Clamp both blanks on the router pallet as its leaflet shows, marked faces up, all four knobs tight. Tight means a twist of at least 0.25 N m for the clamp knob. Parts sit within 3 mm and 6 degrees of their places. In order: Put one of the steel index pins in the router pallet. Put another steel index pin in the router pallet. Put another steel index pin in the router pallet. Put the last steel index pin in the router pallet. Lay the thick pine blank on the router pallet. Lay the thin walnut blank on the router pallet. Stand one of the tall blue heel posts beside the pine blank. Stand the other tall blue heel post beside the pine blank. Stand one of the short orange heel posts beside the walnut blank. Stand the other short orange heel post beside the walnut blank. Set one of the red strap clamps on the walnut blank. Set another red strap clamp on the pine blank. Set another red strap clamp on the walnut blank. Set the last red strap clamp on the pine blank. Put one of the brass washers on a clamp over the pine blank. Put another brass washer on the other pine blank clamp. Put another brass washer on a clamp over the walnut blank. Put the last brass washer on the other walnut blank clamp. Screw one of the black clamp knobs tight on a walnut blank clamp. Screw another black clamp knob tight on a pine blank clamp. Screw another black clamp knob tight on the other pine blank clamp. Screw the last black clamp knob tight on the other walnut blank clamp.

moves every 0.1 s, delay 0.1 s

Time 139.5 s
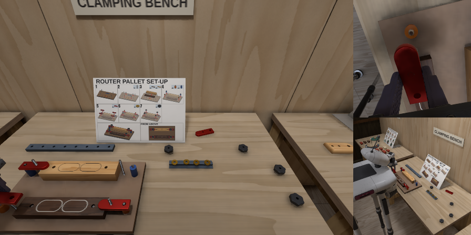C537 R377621312503600500501500600030e414563230 E500537

R498506505
R500508501
R501509499
R501508498
hold
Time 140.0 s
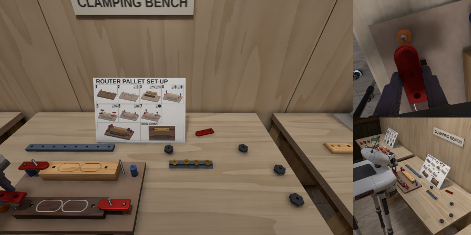C537 R377625313504600500502500600030e413565231 E500537

hold
R500500500
hold
R500501500
R500506500
R500511500
R499514500
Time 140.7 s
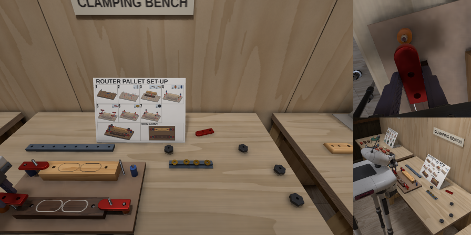C537 R377627313504600500502500600030e413567231 E500537

R499514500
R499514500
R499513500
R499509500
hold
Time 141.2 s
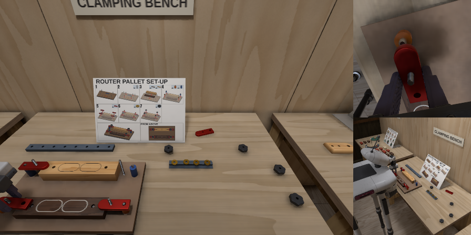C537 R377633313503600500502500600030e412569231 E500537

hold
R499498500
R499487500
R500471499
R500461497
R502471492
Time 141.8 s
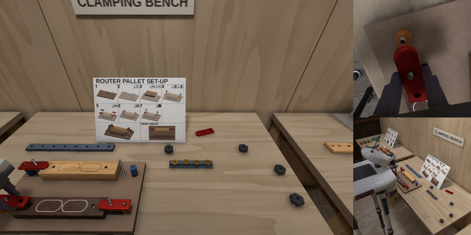C537 R377627313505600500502500600030e413566231 E500537

R504485488
R504494491
hold
hold
hold
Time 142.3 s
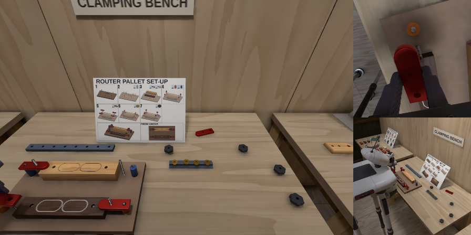C537 R378619309504600500502500600030e415562227 E500537

hold
hold
R500500501
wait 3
R498503504500501500500
R496506509500502500500
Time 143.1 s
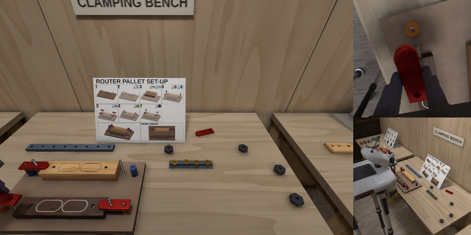C537 R378619309504600500502500600030e415562227 E500537

R495507510500502500500
R496506508500502500500
R499507504
R500508500
R501509499
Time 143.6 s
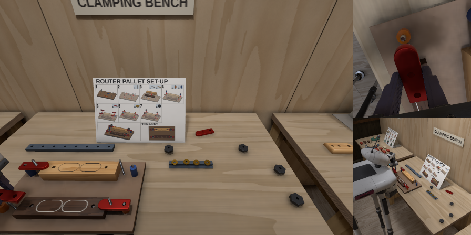C537 R376623313504600500505500600030e413564232 E500537

R501508499
R501505499
hold
hold
R501495499
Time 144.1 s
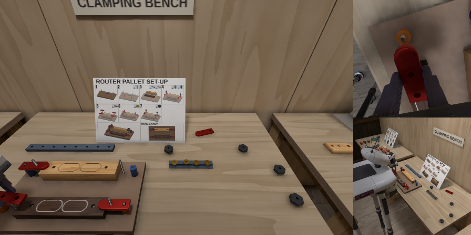C537 R376625313503600500505500600030e413565231 E500537

R501486497
R502483492
R504487488
R503493491
hold
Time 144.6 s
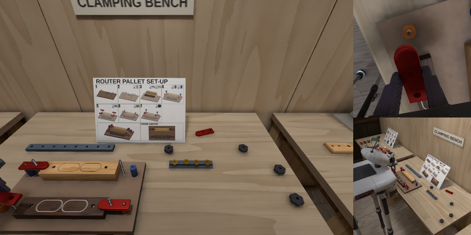C537 R378619310504600500505500600030e415562228 E500537

hold
hold
R500500502500514499500
R499500504500528499500
R499500504499534499500
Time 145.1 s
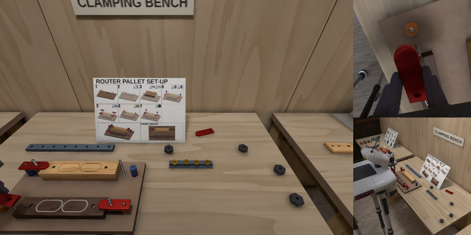C537 R378619310505600499520500598030e414563229 E500537

R499500502499534499500
R500500502499534498500
R499500501499535498500
R499500502499535499500
R499500502498535500500
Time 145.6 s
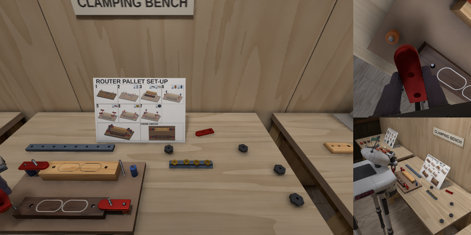C537 R377619311506600495570499571030e413564232 E500537

R499499502498534500500
R498499501498534499500e499505504
R498500502498535499500
R498500502498535500500
R499500502498534501500
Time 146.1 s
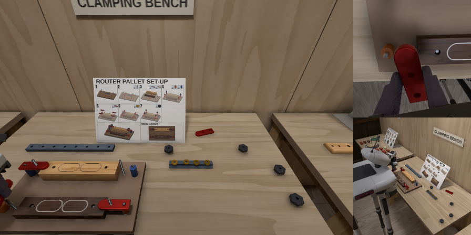C537 R376619312502599489599500514030e413566235 E500537

R499500502498534501500
R498500503498535500500
R498500503498535500500
R498499502499534501500
R498499502499534502500
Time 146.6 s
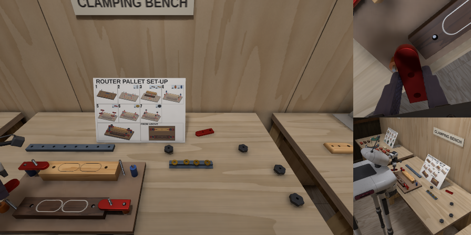C537 R376619313493599487587499450030e413566236 E500537

R498500503499535502500
R498500504499535501500
R498500504499535501500
R498499504499534502500
R498499505499533502500
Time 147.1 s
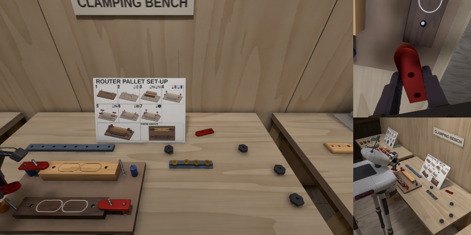C537 R374619315483598494532500405030e413566232 E500537

R498500506500530502500
R499500504500518501500
R499500501500506500500
R500500500500501500500
hold
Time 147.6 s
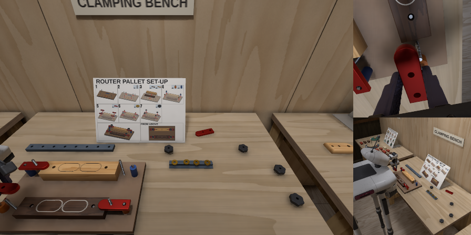C537 R374619317481598500498500400030e413567230 E500537

R500500499
R500503495500499500500
R501506491500498500500
R501507490
R501507491500499500500
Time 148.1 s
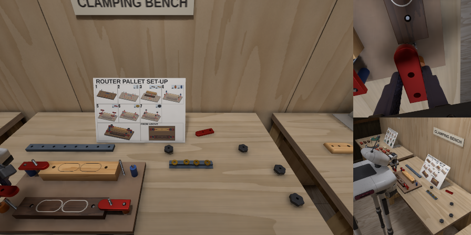C537 R374621314481598500499500400030e413568227 E500537

R499507495500499500500
R498508500
R497508502
R498509502
R499511500
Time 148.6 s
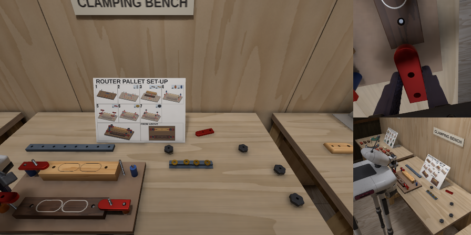C537 R373625313481598500500500400030e413569227 E500537

R500512500
R500513500
R500513500
R500514500
R500513499
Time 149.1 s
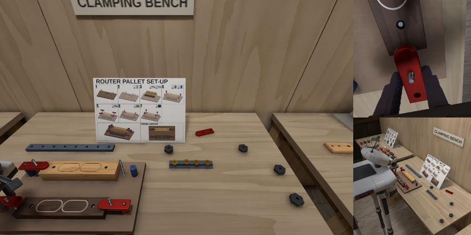C537 R373631313480598500500500400030e413573227 E500537

R500508500
hold
hold
R500501500500500500520
hold
hold
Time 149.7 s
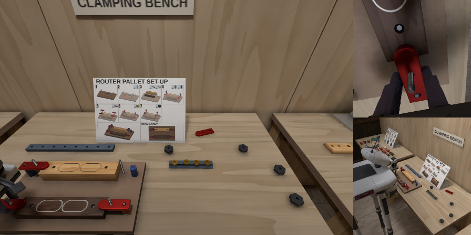C537 R373635313481598500500500400030e413574227 E500537

hold
hold
R500500500
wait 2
R500489500
R501476500e501491500
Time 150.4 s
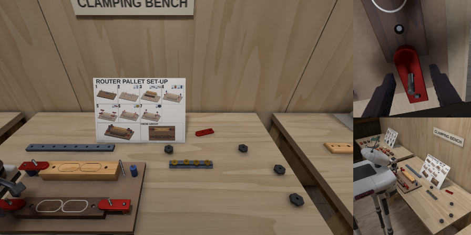C537 R373635313481598500500500400050e413574227 E500537

R504462500e502485500
R509456501
R524459503
R539469505
R548482506500499500500
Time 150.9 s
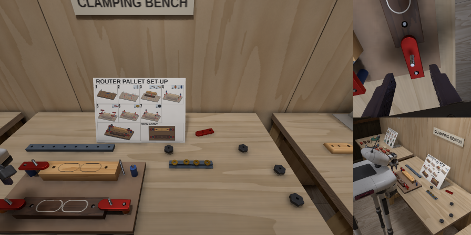C537 R378616314481598500500500400050e414566226 E500537

R553492506500498499500
R555499506500498498500
R555503507500498498500
R555506507500497497500
R555507507500497497500
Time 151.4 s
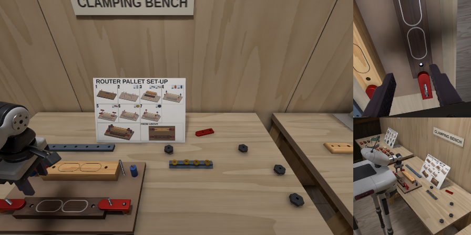C537 R406612317482598500503501400050e415560226 E500537

R556507507500497497500
R555507507500497498500
R555507507500497498500
R555508507500497497500
R555507509500497497500
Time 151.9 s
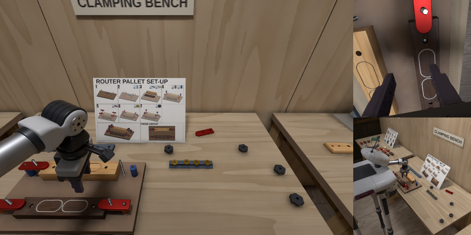C537 R436615321485599499509500400050e414558236 E500537

R554507510500498497500
R554507512500498498500
R554507513500497498500
R553507515501497497500
R552507518501497497500
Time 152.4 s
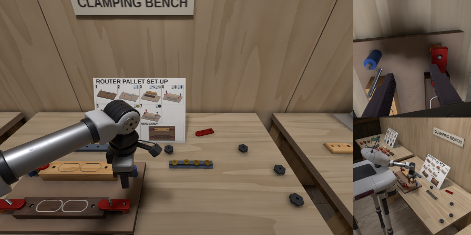C537 R468619327489599498515500401050e417555261 E500537

R551507520500497498500
R551507522500498498500
R549507524501498498500
R548507527501497497500
R546507531501497497500
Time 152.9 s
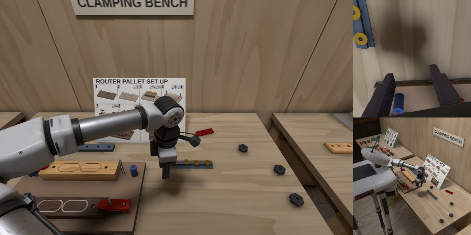C537 R493623337492600498519500402050e425554285 E500537

R543507534501497498500
R540506537501497498500
R538506539501498498500
R534507543501498498500
R530506546501497498500
